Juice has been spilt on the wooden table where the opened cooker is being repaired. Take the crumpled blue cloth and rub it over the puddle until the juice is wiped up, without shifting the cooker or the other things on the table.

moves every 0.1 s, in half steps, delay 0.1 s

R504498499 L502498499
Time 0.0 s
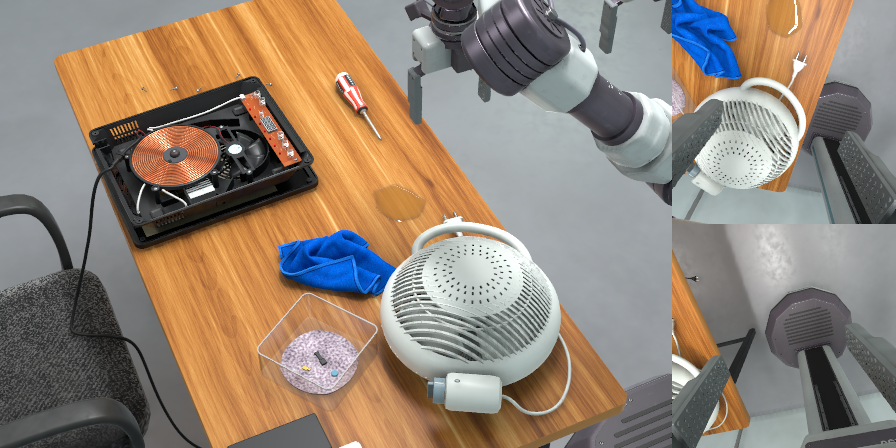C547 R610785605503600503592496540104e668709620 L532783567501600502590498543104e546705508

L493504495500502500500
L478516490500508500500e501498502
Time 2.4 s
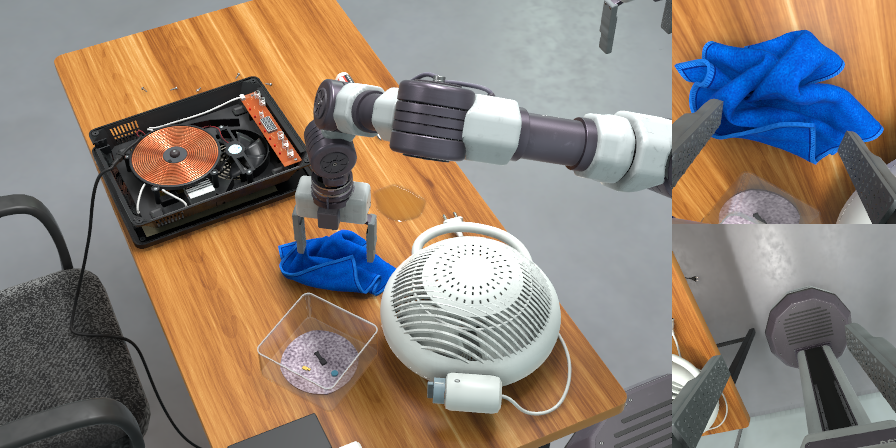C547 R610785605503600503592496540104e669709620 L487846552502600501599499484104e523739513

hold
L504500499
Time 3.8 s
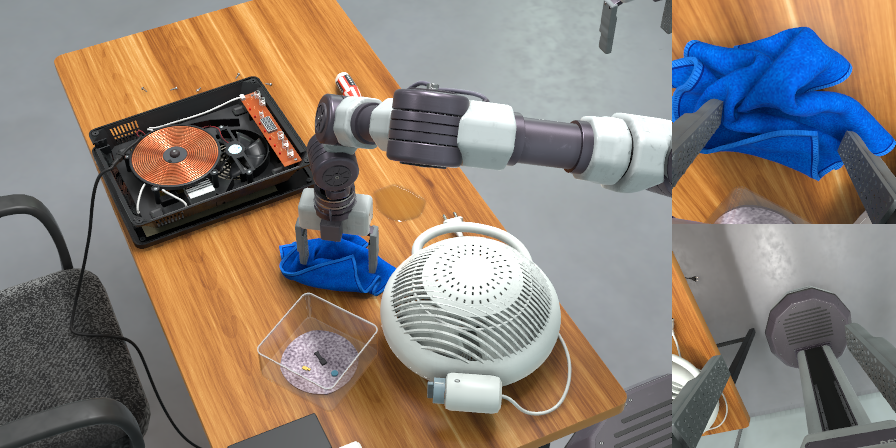C547 R610785605503600503592496540104e669709620 L487853552502600501599499484104e522743514

L502510499
L503508497
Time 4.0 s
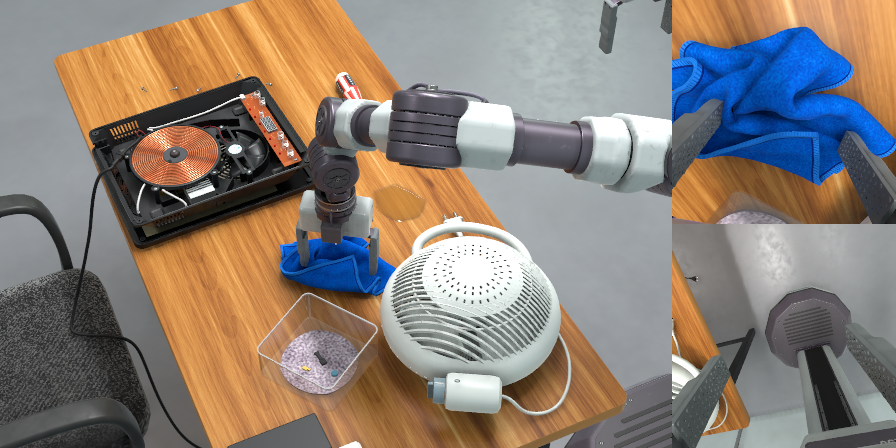C547 R610785605503600503592496540104e669709620 L487854552502600501599499484104e522744514

L503510497
L502510499
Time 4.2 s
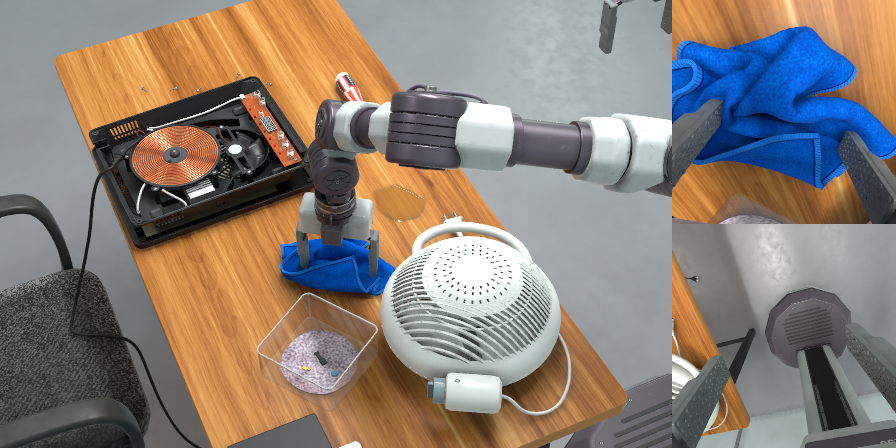C547 R610785605503600503592496540104e669709620 L487855552502600501599499484104e522744514

L502510499
L503512497
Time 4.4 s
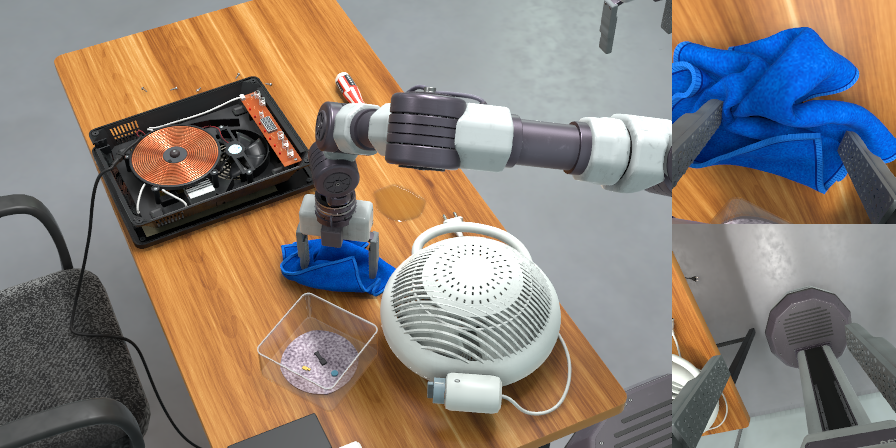C547 R610785605503600503592496540104e669709620 L487856552501600501599499484104e521745515

L503496497
hold
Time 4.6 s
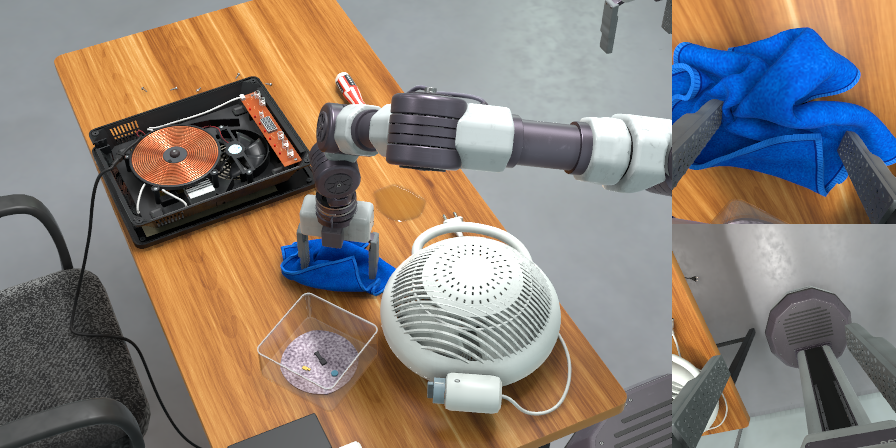C547 R610785605503600503592496540104e669709620 L487856552500600502599500484104e521745515

hold
hold
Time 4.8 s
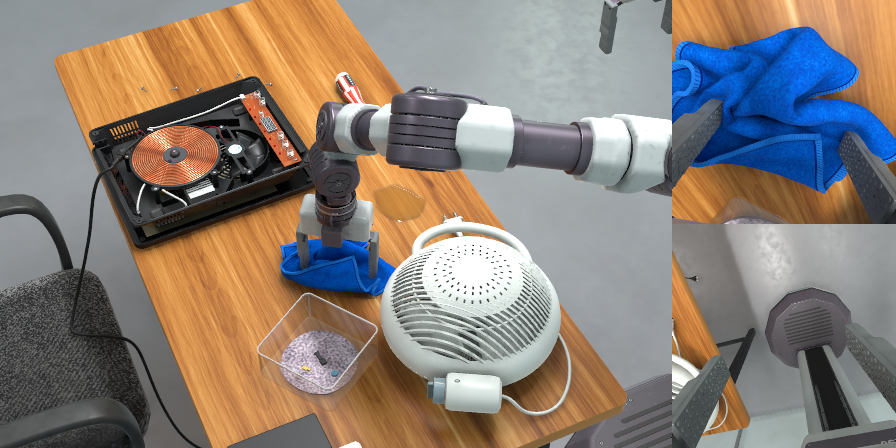C547 R610785605503600503592496540104e668709620 L487856552501600501599499484104e521745514

hold
hold
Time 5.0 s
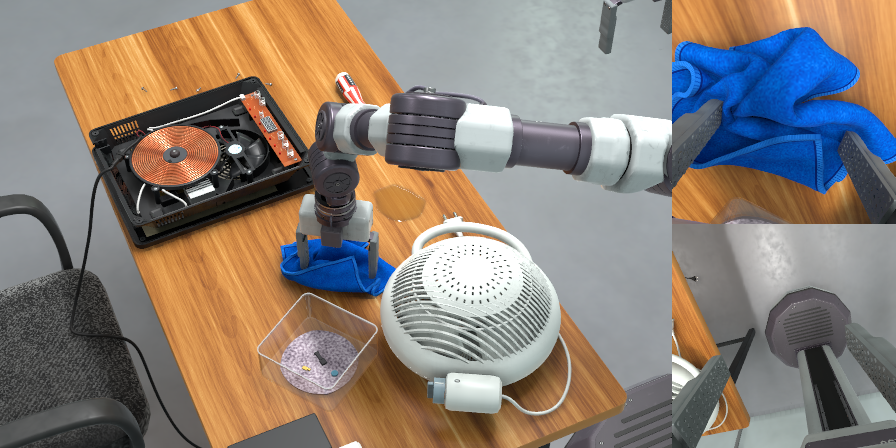C547 R610785605503600503592496540104e668709620 L487856552501600501599499484104e521745514

L503500497499500498490
L503500497499500498490
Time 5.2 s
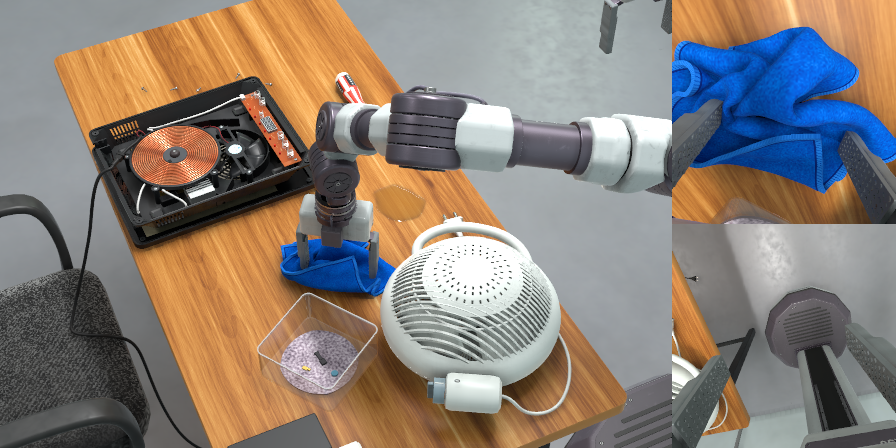C547 R610785605503600503592496540104e669709620 L487856552501600501599499484104e521745514

L503500497500500500490
L504498499500500500490
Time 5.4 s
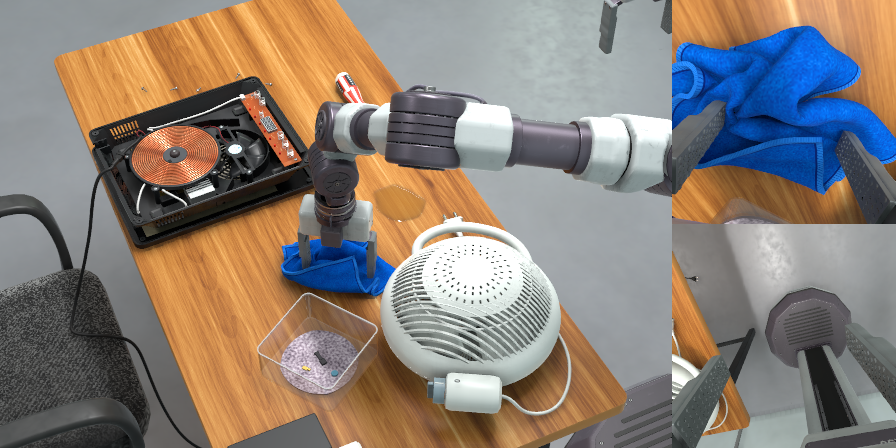C547 R610785605503600503592496540104e669709620 L487856552501600501599499484094e521745515

L504498499500500500490
L503498500499500498490
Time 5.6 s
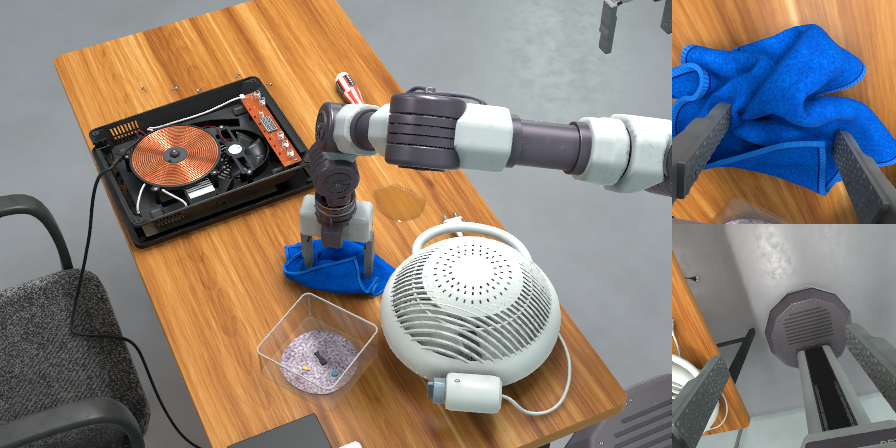C547 R610785605503600503592496540104e669709620 L487856552501600501599499484085e521745515

L502498499500500500490
L502496499500500500490
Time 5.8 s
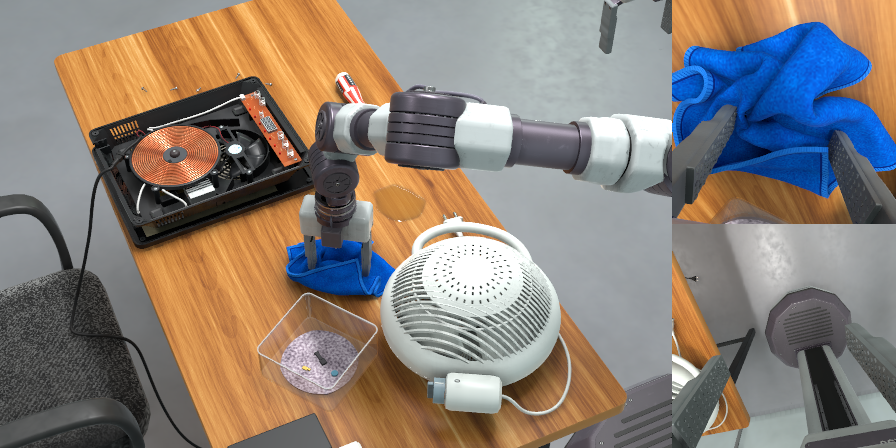C547 R610785605503600503592496540104e669709620 L487856552502600501599498484074e521745515

L503496497500500500490
L503496500500500500490
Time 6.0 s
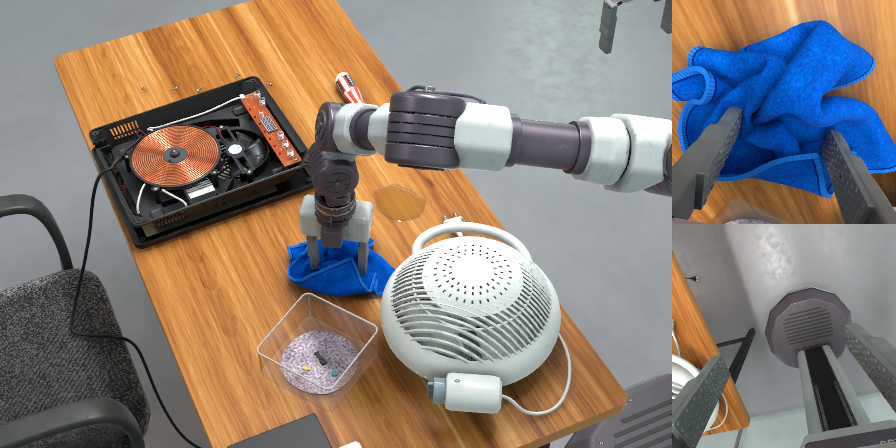C547 R610785605503600503592496540104e669709620 L487856552502600501599498484067e521745515

L503498500500500500490
L503498500500500500490
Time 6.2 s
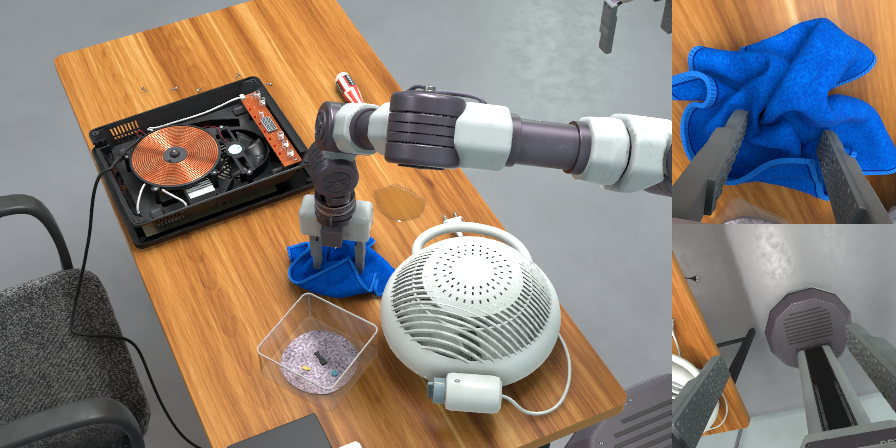C547 R610785605503600503592496540104e669709620 L487856552502600501599498484058e521745515

L502496499500500500490
L502496499501500502490
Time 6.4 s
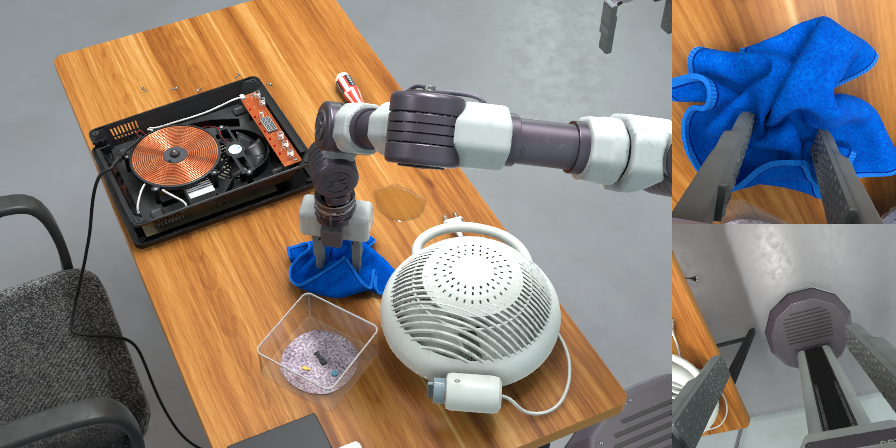C547 R610785605503600503592496540104e669709620 L487856552502600500599498484049e521745516

L503496497501500502490
L503498497500500500490
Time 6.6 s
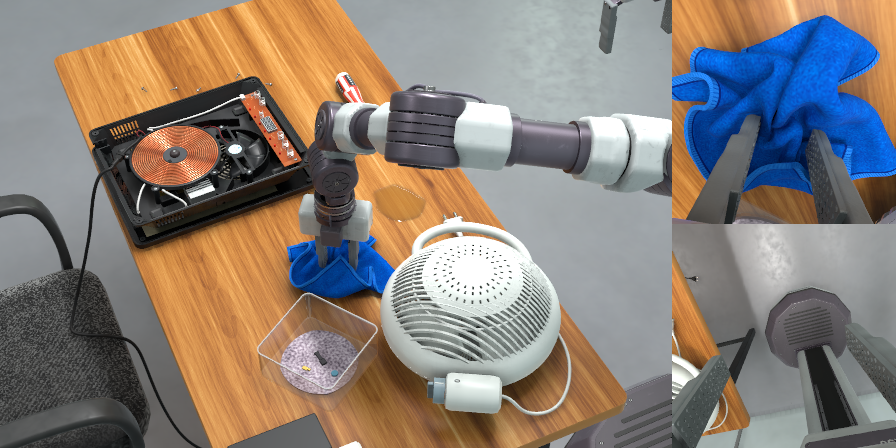C547 R610785605503600503592496540104e669709620 L487856552502600501599499484038e521745515

L503498497500500500490
L503498500500500500490
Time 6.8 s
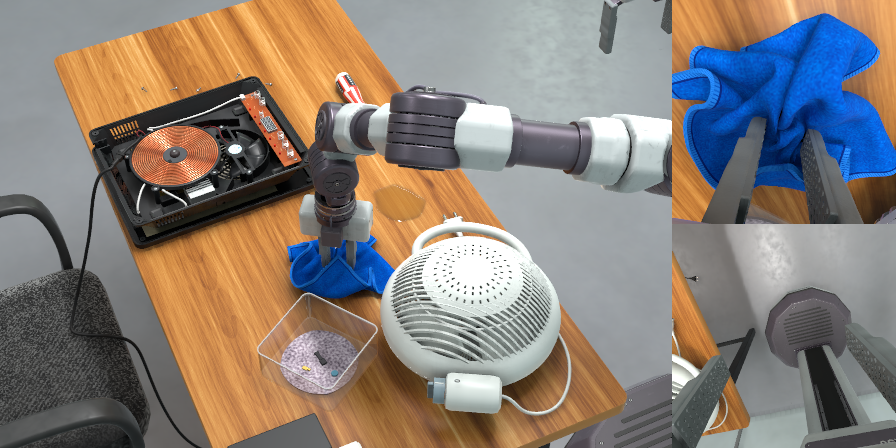C547 R610785605503600503592496540104e669709620 L487856552502600501599498484027e521745515

L503498500500500500490
L502496499500500500490
